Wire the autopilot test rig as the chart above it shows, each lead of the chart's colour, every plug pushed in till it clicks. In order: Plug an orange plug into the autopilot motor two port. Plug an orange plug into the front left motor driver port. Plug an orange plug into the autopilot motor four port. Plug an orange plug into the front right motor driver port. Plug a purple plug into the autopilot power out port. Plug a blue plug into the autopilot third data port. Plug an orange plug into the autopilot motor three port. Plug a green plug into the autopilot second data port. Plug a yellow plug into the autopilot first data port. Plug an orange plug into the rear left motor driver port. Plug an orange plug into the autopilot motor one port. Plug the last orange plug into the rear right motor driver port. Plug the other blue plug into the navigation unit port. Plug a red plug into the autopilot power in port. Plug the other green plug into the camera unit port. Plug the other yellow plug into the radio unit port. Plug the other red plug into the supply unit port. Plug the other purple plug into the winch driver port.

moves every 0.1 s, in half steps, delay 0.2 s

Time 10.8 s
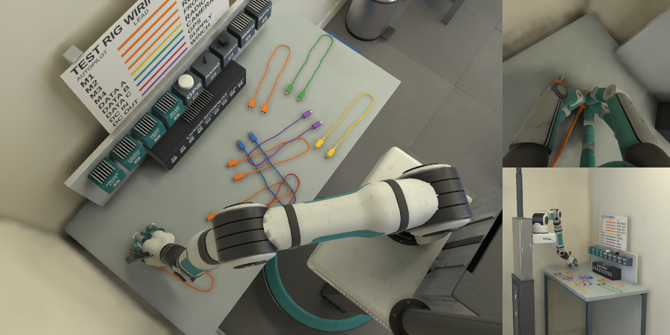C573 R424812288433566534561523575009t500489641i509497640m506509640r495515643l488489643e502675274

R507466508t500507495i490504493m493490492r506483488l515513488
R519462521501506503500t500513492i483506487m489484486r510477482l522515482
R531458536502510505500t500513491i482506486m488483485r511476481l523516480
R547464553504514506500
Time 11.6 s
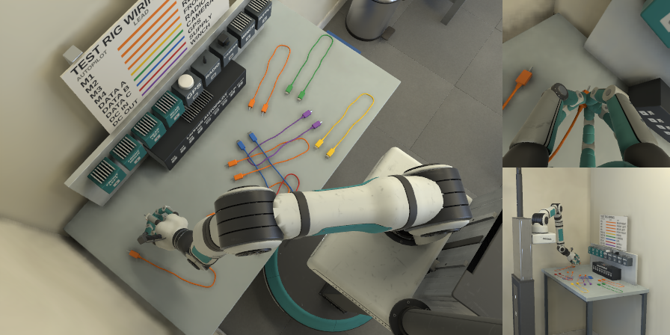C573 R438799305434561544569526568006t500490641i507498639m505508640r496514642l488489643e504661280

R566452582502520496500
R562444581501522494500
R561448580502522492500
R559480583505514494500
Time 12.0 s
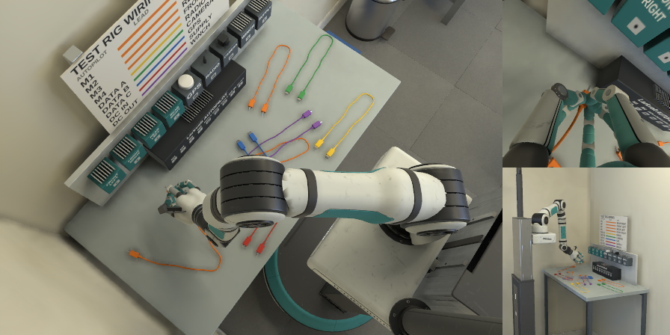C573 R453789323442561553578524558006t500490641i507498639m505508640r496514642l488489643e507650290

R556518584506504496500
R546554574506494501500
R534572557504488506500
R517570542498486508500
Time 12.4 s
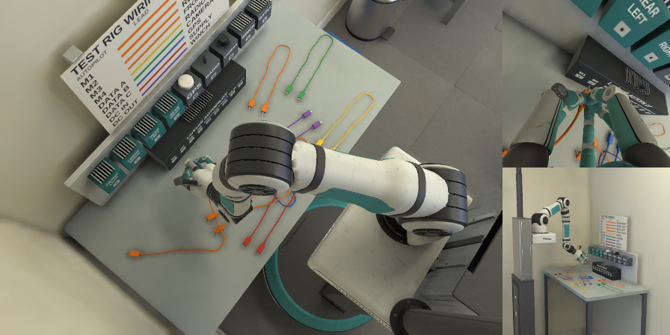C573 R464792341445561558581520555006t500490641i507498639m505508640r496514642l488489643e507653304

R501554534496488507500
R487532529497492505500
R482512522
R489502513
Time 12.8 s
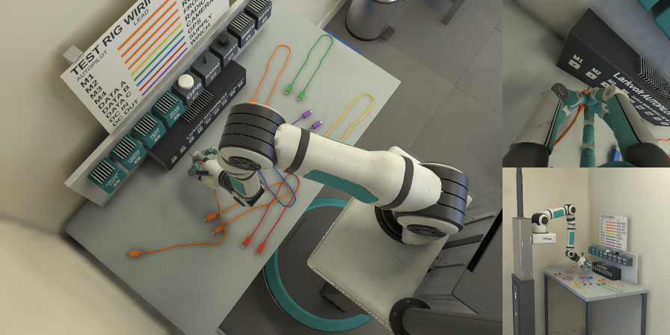C573 R464804349438559552575525562006t500490641i507498639m505508640r496514642l488489643e506666316

R498498504500498500500
hold
hold
R499500502503496504500
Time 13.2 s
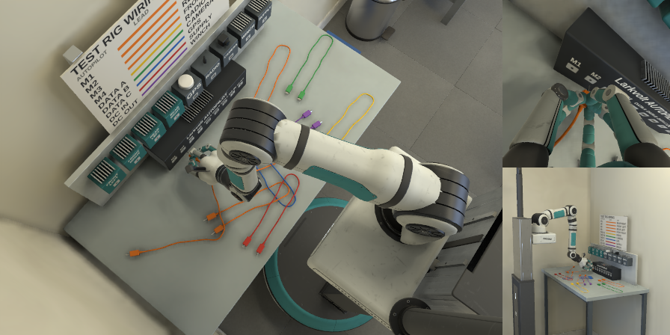C573 R463805351437559551574525562006t500490641i507498639m505508640r496514642l488489643e506666317

R494502504505494507500
R493502505
R496500504
R495498506
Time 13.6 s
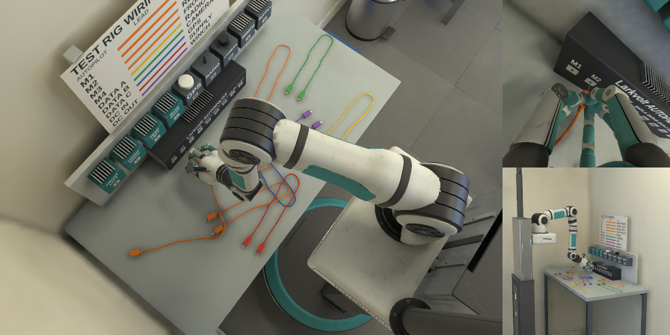C573 R461806351434556551572525565006t500490641i507498639m505508640r496514642l488489643e506669318

R495498506
R492498507
R491496509
R494496508
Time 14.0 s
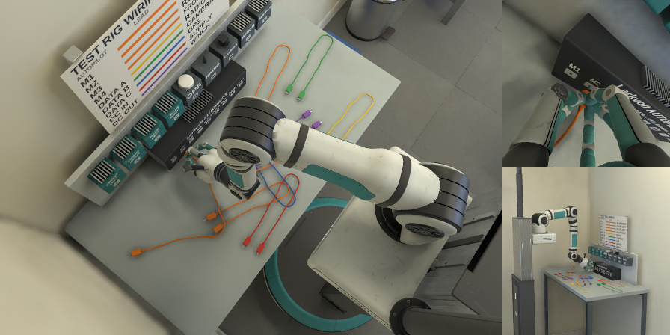C573 R459806353434556551572525565006t500491640i507498639m505508640r496514642l488489643e506669319

hold
hold
R488496510497500496500
R480494517496500496500
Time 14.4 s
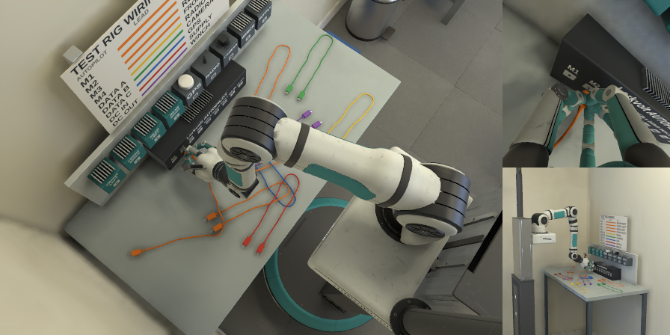C573 R459806353434556551572525565006t500491640i507498639m505508640r496514642l488489643e506669320

R480492517496500496500
R480494517497500496500
R481494515
hold
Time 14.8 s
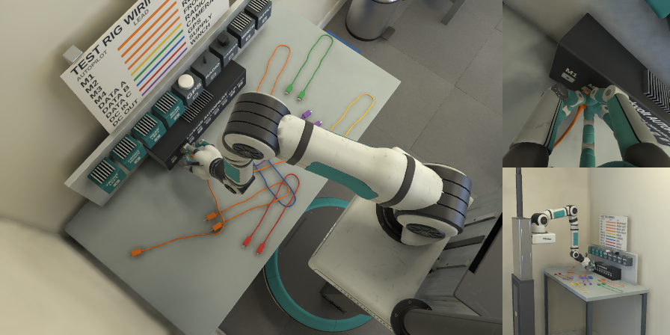C573 R457805355437561549573524564006t500491640i507498639m505508640r496514642l488489643e507666321

hold
R498498504t500509494i487504490m491487489r509482487l519511486
R505498498t500503498i495501497m497495497r503493496l507505496
R509498496t500499500i501500500m500501500r499500500l499500500
R510498494r499500500
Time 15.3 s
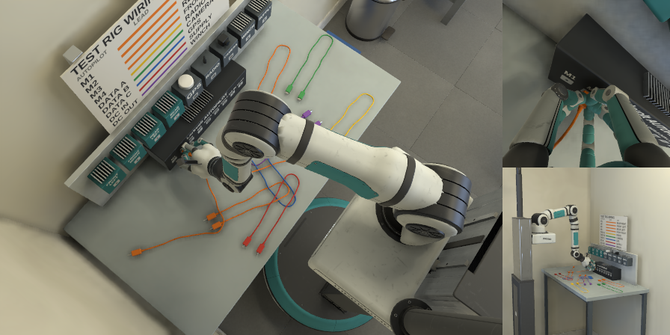C573 R457805355437561549573524564007t500490641i507498639m505508640r496514642l488489643e507666321

R513498493m500501500r499500500
R516498490t500500499i500500499m500501499l500500499
R519496489t500492502i508497503m505506503r495503501l493501501
R520494488t500492504i509497505m506506504r495502502l494501502
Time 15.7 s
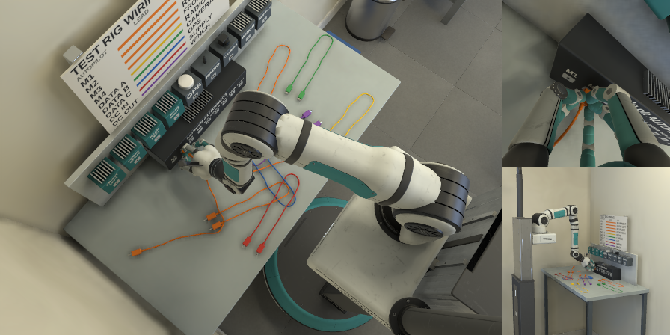C573 R458805353437560549573524564011t500488641i509497640m506510641r494516644l486488643e507666320

R524492483t500488504i513496506m508510505r492505502l490503503
R528490480t500488503i514495504m509511503r491507502l489501502
R531484473500498500500t500490502m507509503l491501502
R530478466498496499500t500497501i504498501m502502501r498502501l498501501
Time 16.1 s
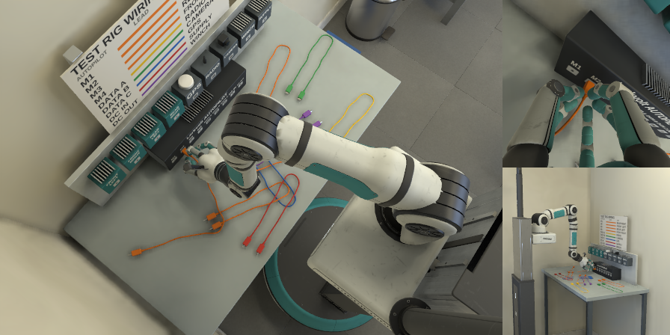C573 R463804350437560549573524564028t500478645i519494645m512518645r488519645l479490645e507664318

R522474448496488498500t500497501i504499501m502502501r498502501l497500501
R505474431496478498500t500495500i505498501m503504500r497504500l495499500
R479480418497468496500r497504500
R455488412496462496500i504499500
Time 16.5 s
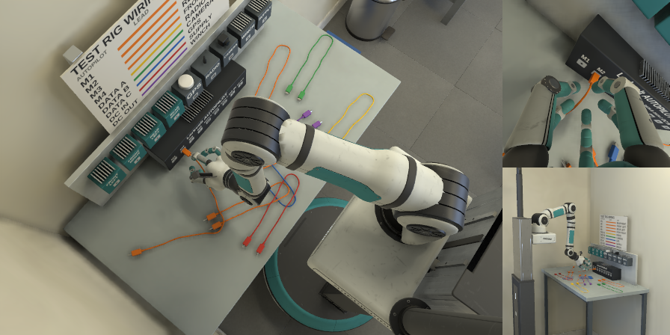C573 R468799340434562543568524569042t500471647i527491646m517523646r483524647l472491647e507658312

R443492409497462496500
R441492408498462499500
R439494407498464499500
R438496409496466498500
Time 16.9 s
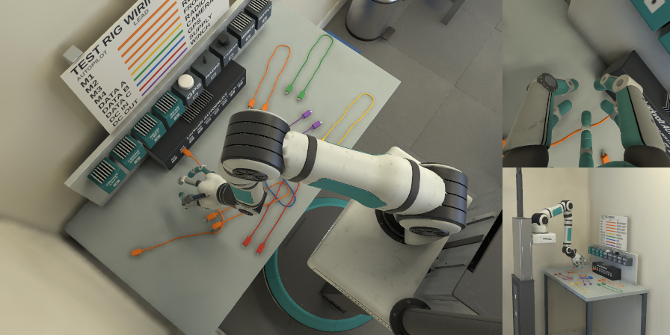C573 R457797319427564523548524584051t500466646i532490646m520527646r480527646l468490646e506655303

R438496409496464498500
R438496410498462499500
R439496416498464499500
R443496422500466500500
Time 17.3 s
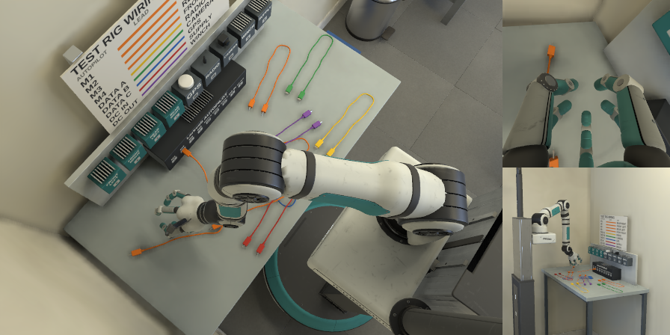C573 R443797298424565502524525594052t500466646i532490646m520528646r480527647l468489646e505655295

R453500434502470501500
R461506449503478499500
R471510465500486500500
R479512480500492500500
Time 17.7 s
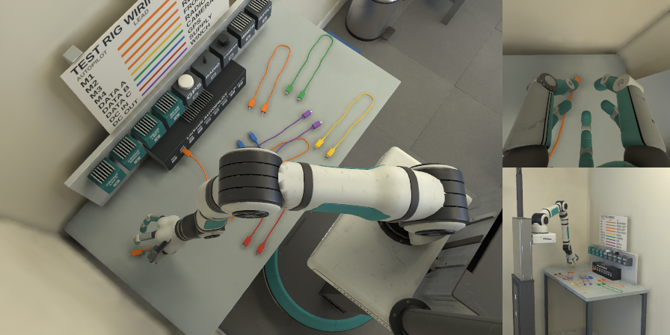C573 R431797282426566485502523597052t500466646i532490646m520528646r480527647l468489646e504658291

R490508493
hold
hold
hold
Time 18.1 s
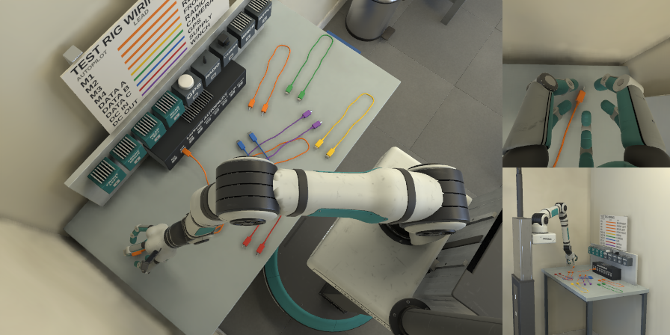C573 R426800277427566482497523597052t500466646i532490646m520528646r480527647l468489646e503661290

R495506502499498502500
R485516504499496502500
R479524505500494500500
R479528505500494500500
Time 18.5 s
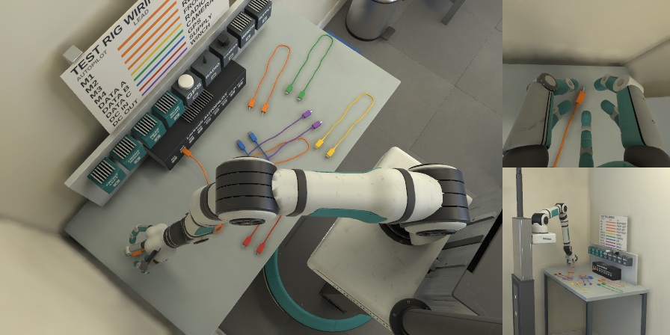C573 R424802278427566481495523597052t500466646i532490646m520528646r480527647l468489646e503664290

R484528505500496500500
R489526504500498500500
R496520500
R500514500t500501500i499500500m499499500r501499500l501500500
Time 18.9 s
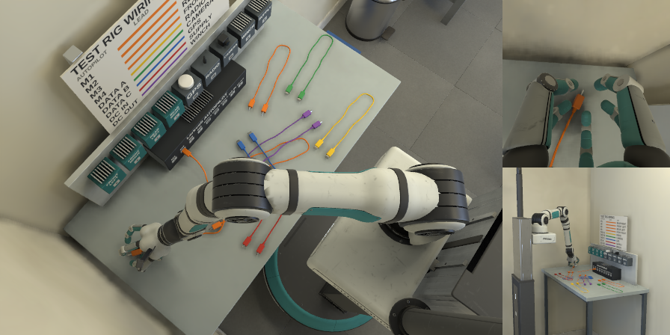C573 R420808279428566478492523597052t500466646i532490646m520528646r480527647l468489646e501671292

R503506499t500505500i495501500m497496500r503496500l505502500
R504504500t500508500i492502500m495493500r505493500l508503500
R504504500t500510500i490503500m494491500r506491500l510504500
R502504501t500511500i489504500m493491500r506491500l511504500
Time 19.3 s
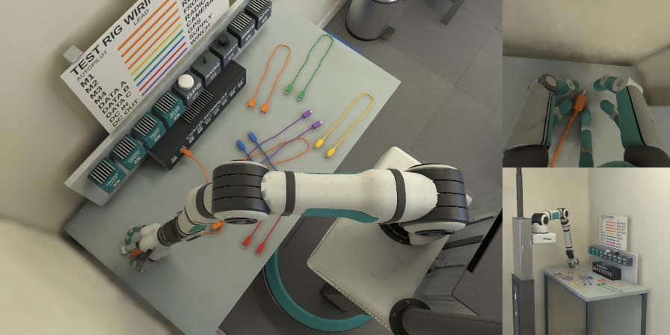C573 R420811278428566478492523597044t500470646i529490647m518525647r483524647l471491646e501674292

R502502501t500506497i491503496m495493496r505493496l509503496
R502500501t500511493i482506489m489485489r511484489l518506489
R502500501t500517488i475508481m484478481r516476480l526510480
Rt500516490i477507483m486481483r514476481l525512481
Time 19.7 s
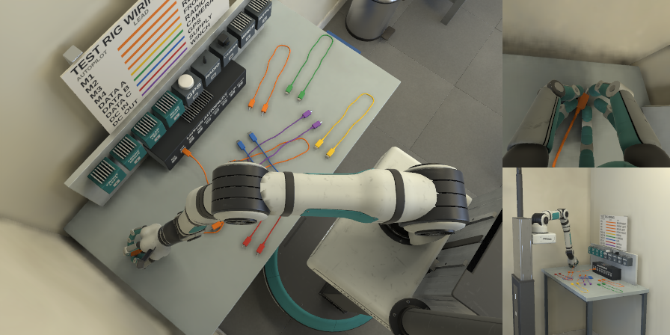C573 R420812279428566478492523597021t500481644i516495643m510514643r491518644l482491644e501675292

R503498499i485505489m490486488l520514484
Ri489505491
hold
R502494501
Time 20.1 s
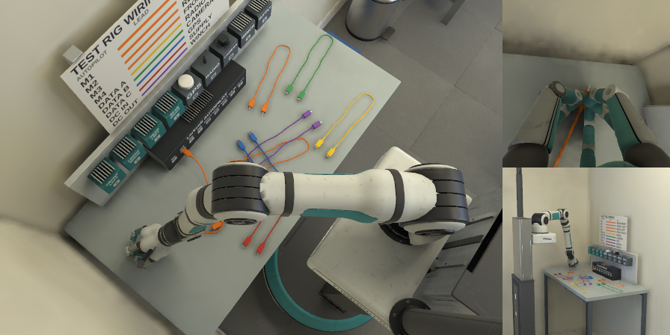C573 R420812278428566478492523597008t500488639i506497636m507508639r497514641l488489641e501675292

R502488501
R504480502
R504472502
R503464504500504500500
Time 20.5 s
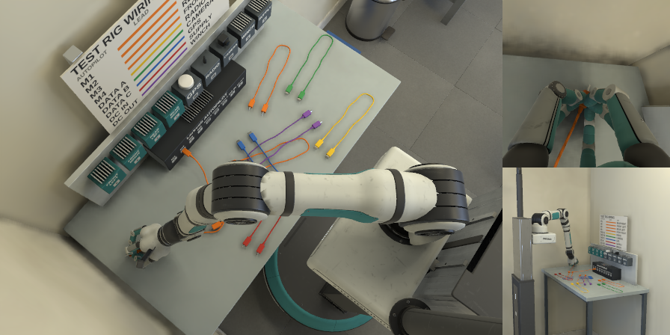C573 R420810279428566478492523597008t500488639i506497636m507508639r497514641l488489641e501673292

R505452512499514502500
R511446519499524502500
R515444528499534502500
R520446537501542503500
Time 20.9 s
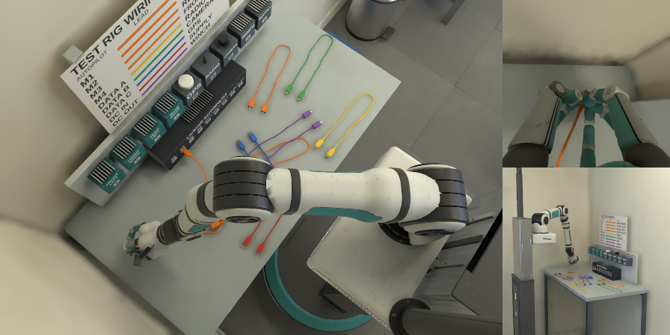C573 R421801281426565485502524597008t500488639i506497636m507508639r497514641l488489641e503664291

R526442547503548504500
R528434552502550505500
R527430558502554505500
R526432560503554504500
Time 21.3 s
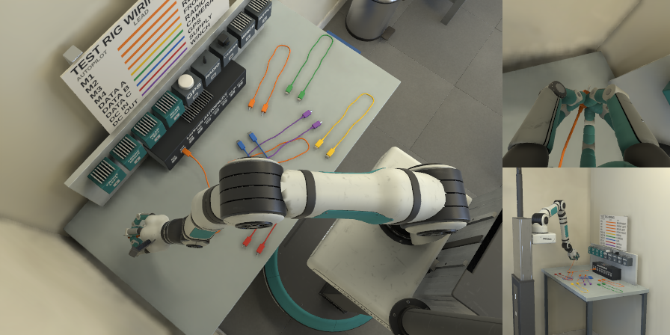C573 R425788292423563511533524591008t500488639i506497636m507508639r497514641l488489641e507652287

R520438557503552504500
R513446554504550506500
R496460552504542506500
R479474550503530504500
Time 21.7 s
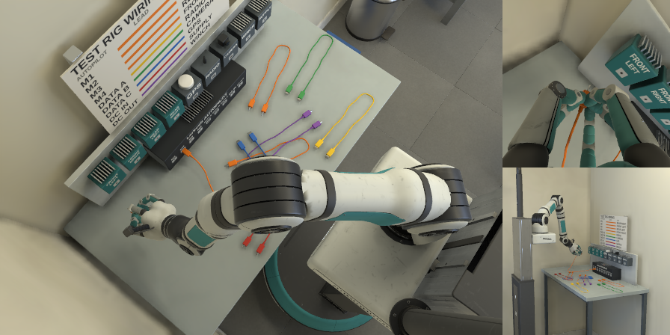C573 R429775305431560541565525572008t500488639i506497636m507508639r497514641l488489641e511642284

R472486542502516501500
R477492529502506501500
R488494514
hold
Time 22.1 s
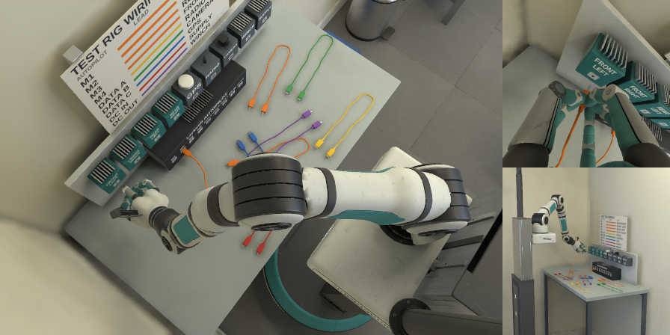C573 R424771314437559551574525563008t500488639i506497636m507508639r497514641l488489641e511643286

hold
hold
R496500503498504499500
R489502504496506498500
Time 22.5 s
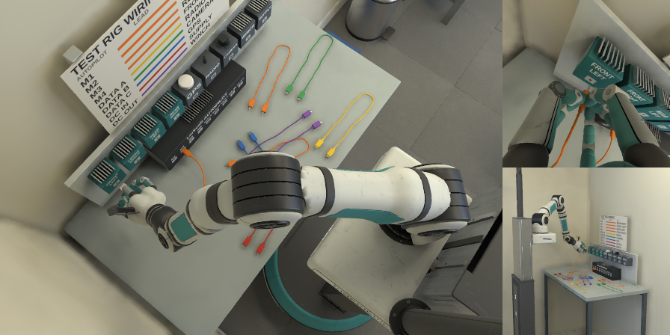C573 R424771314437559551574525563008t500488639i506497636m507508639r497514641l488489641e510644286

R491502504498504499500
R495500506
R496498507
R496496507
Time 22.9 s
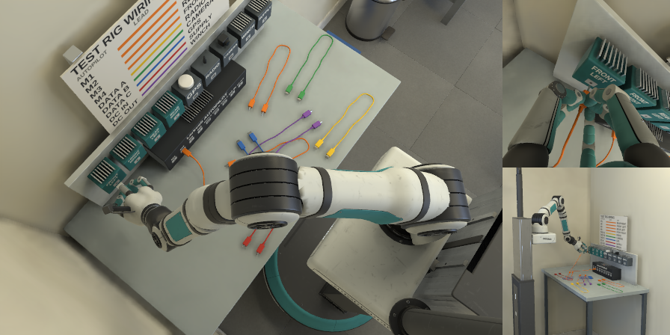C573 R421772316439560552576525560008t500488639i506497636m507508639r497514641l488489641e510645286

R491496509
R491498509
R494496508
hold
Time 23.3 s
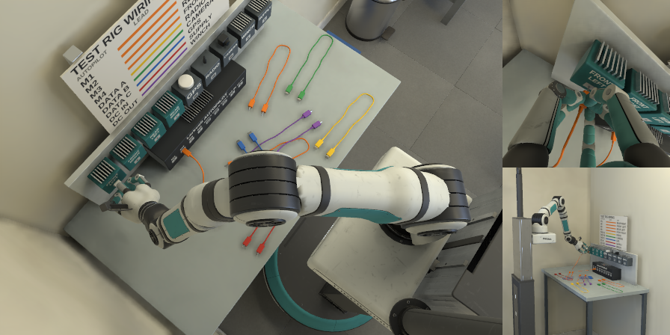C573 R419772317439560552576525560008t500489639i506498636m507508639r497514641l488489641e509646287

hold
hold
hold
R492496507497500496500
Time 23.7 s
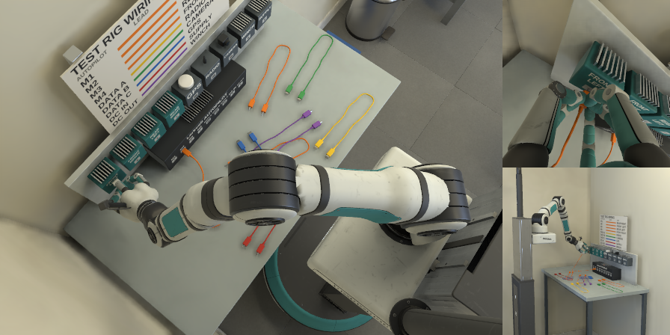C573 R419772317439560552576525560008t500489639i506498636m507508639r497514641l488489641e509646288

R484494514495500493500
R480492517496500496500
R481492515496500498500
R487498512
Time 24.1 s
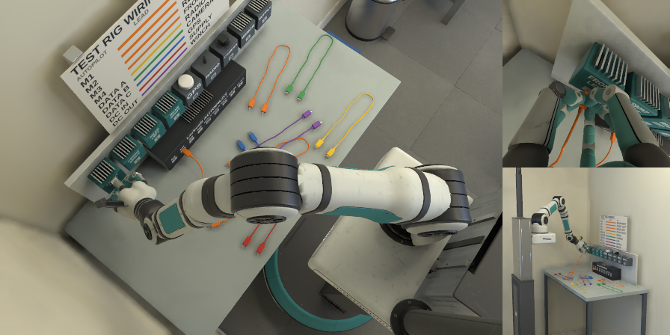C573 R417771319442564550577523559008t500489639i506498636m507508639r498514640l488489641e509646289

Ri489504492
hold
hold
hold
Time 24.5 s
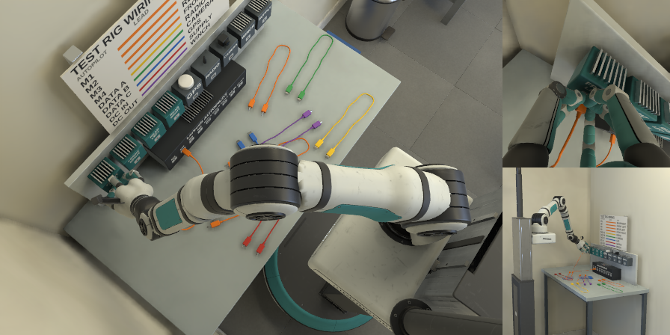C573 R417771319442564550577524559008t500489639i505498636m507508639r498514640l488489641e509646290

hold
R501498503
hold
Rt500508494i491504492m489487488r506480485l518515485
R501498503m488487488
Rt500507494r505480485l517515485
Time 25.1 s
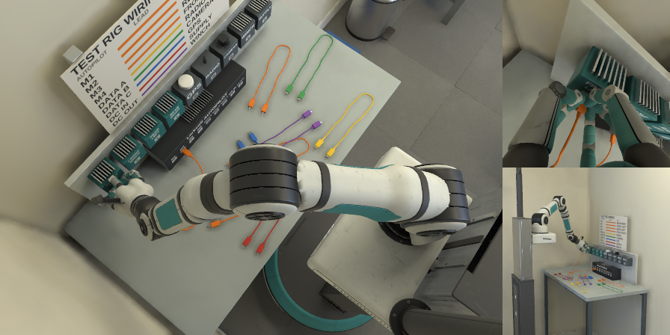C573 R417771319442564550577524559008t500489639i505498636m507508639r498514640l488489641e509646290

Rt500503497i497502496m490491492r502484490l512513490
R496498504t500497501i504500501m494497498r497490496l505510496
R489500508t500492504i512498506m499504503r492497501l497507501
R487500509t500487506i520495509m504510506r487503504l489504504
Ri520495510l490504504
Rt500496502i515496508m500502501r494496500l497505501
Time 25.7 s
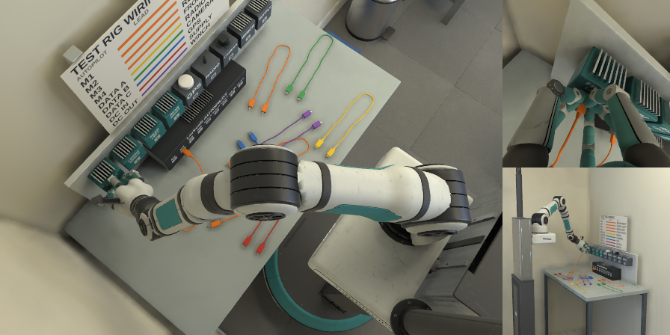C573 R416771319442564550577524559017t500482642i505499635m507512642r494517642l486490642e509646290

Rt500507497i502499501m491488491r506484491l515508491
Rt500516491i491503492m484477480r514474480l527511480
Ri490502492r514474480l526511480
R488498510t500510494i493502496m489483486r512477483l523513483
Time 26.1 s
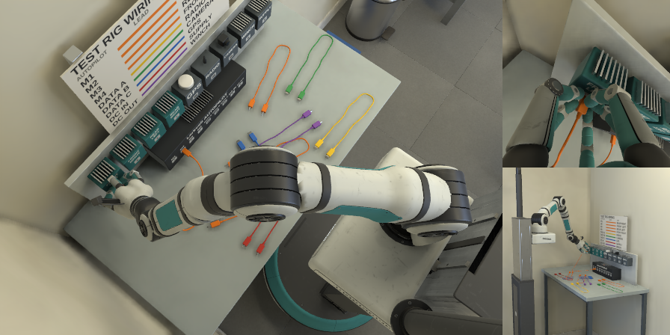C573 R416772319442564550577524559013t500487640i504499634m505511641r492516642l484491642e509647290

R488496510i496501499m490484487r510479485l520515485
R486496511i495502498r511479485l521514484
hold
Ri495501498r511478484
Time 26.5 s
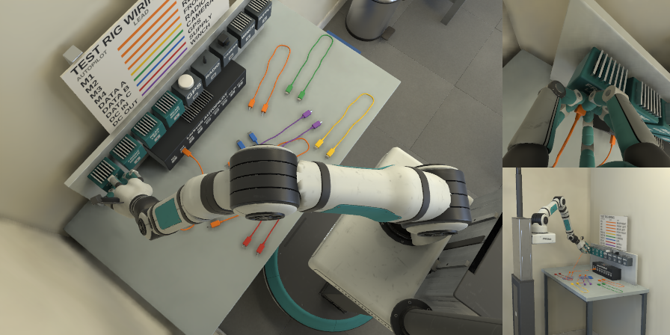C573 R416772319442564550577523559011t500489638i502500632m505511640r493515641l486490642e509647290

R486498511m491484487
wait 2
R494498508t500504498i497500499m495491494r506488493l512507493
R498498504t500500499i500500499m500499500r500499500l501500500
R501498503t500499500i501500500m500501500r500501500l499500500
R501498503m500501500r499500500
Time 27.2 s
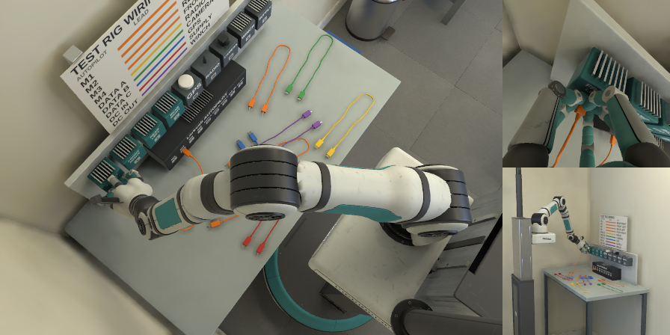C573 R416772319442564550577523559011t500488639i502500632m505511640r493516642l485490642e509646290

R502498501t500499500i502499501r499500500l499501500
Rt500499500m500501500l499501500
R507498499t500498500i505498502m501502499r498501499l497500500
R511496496500498500500
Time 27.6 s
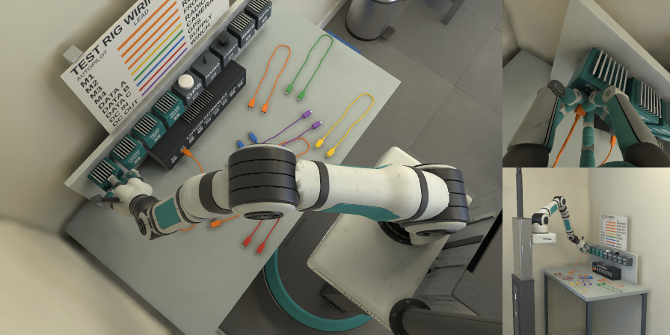C573 R416772320442564550577524559015t500487639i502500631m506512641r492518642l484489642e509646290

R513494493498496499500i505498502l497500500
R515492492498496499500i501500501
R518492491498496499500m500500501l500501500
R518492491500496500500i499500500l501501500
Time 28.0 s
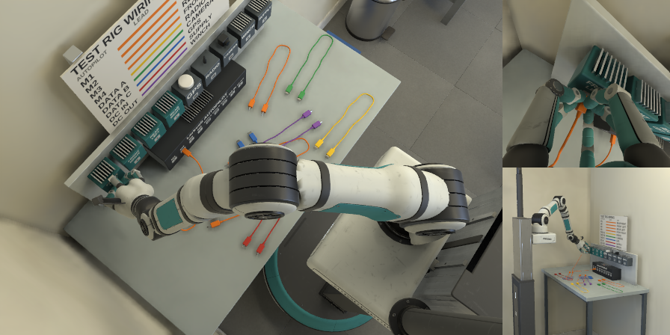C573 R417771318441565548576524561018t500485639i507499633m507514640r491519642l481489642e510644290

R514492494501496498500t500498501i503499502m502502501r499500501l500501500
R509494496t500492505i512496508m506506504r496502504l496501503
R508496497t500489506i516494510m508507504r495504504l493501503
Rt500489506i516494510m508507505r495504504l493501504
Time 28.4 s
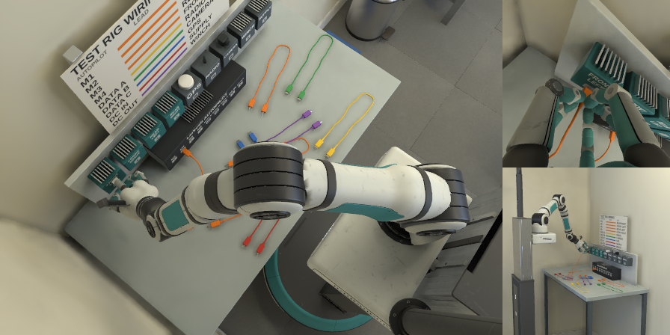C573 R420770317440565547574523563020t500484639i507498634m507515641r490519642l481490642e511642289

Rt500493503i512496506m505505503r496503502l494500502
Rt500498502i505498504m502502502r498500501l498501501
Rt500503501i498500502m499497501r501496501l503502501
Rt500507501i493502501m496494501r504493501l507503501
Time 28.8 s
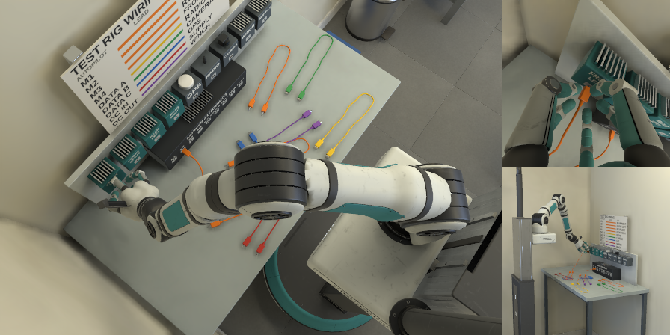C573 R421770316441565547574523563039t500473646i524492645m516522646r484523646l474491646e511642289

Rt500505500i495501500m498496500r503496500l509503500
Rt500505500i495502500m497496500r504495500l505502500
Rt500503499i496501498m498497498r503496498l504501498
Rt500509495i487504493m492489493r508489493l511504493
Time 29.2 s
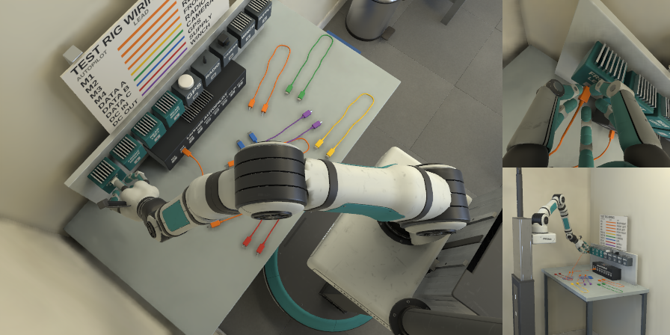C573 R421770316441566547574523563028t500478647i520493647m513518647r487518647l480493647e511642289

Rt500515492i479507487m487482488r513482487l521507487
Rt500516492i479507487m487482487r513482487l521507487
Rt500511494r510484488
R501496503499500502500t500508495i489504493m493489492r508486490
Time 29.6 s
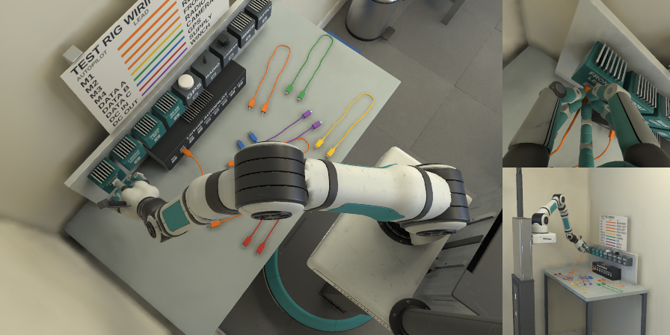C573 R421770316441566547574523563007t500488642i508497641m506508641r494511642l488494643e511642289

Rt500506497i491503495m494491495r506488492l513507492
Rt500504498i494502496m495493496r505490494l510506494
Rt500503498i495502497m496495497r504491495l508505495
Rt500493504i509497505m505506505r494505504l493500504
